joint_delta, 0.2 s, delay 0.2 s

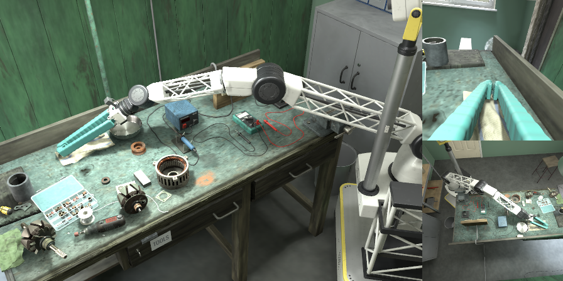R joints -97 65 38 43 22 131, -237 1499 34, -36 80 -48, 91 42 0, 1. Torso joints 231. Camera -1453 581 1199, 75 17 -64, 20 -98 -3

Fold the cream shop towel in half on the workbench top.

R498487522525483477499
